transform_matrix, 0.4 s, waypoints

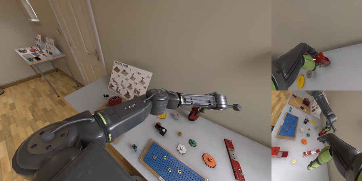R 391 -328 1081, 1 0 -100, 41 91 0, 96, tips 15 -12 123, 21 106 124, 4 106 125, -13 107 122, -28 104 102. L 644 -50 905, 0 0 -100, -93 -37 0, 21, tips 17 -27 126, 21 -63 127, 4 -62 127, -10 -40 66, -21 -39 60. Base. Head 37 40. Camera 90 48 1408, 61 47 -64, 61 -79 0
right matrix: -0.911 0.413 0.006 0.391 0.413 0.911 0.000 -0.328 -0.006 0.002 -1.000 1.081; gripper: 0.096; thumb: 0.015 -0.012 0.123; index: 0.021 0.106 0.124; middle: 0.004 0.106 0.125; ring: -0.013 0.107 0.122; little: -0.028 0.104 0.102
left matrix: 0.373 -0.928 0.000 0.644 -0.928 -0.373 0.003 -0.050 -0.002 -0.001 -1.000 0.905; gripper: 0.021; thumb: 0.017 -0.027 0.126; index: 0.021 -0.063 0.127; middle: 0.004 -0.062 0.127; ring: -0.010 -0.040 0.066; little: -0.021 -0.039 0.060
base: 0.000 0.000 0.000
head: 0.652 0.698

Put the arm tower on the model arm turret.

right matrix: -0.911 0.413 0.005 0.391 0.413 0.911 0.000 -0.329 -0.005 0.002 -1.000 1.081
left matrix: 0.374 -0.927 -0.002 0.645 -0.927 -0.374 0.004 -0.050 -0.004 0.000 -1.000 0.906; gripper: 0.006; thumb: 0.016 -0.054 0.118; index: 0.020 -0.052 0.124; middle: 0.004 -0.048 0.121
head: 0.650 0.698
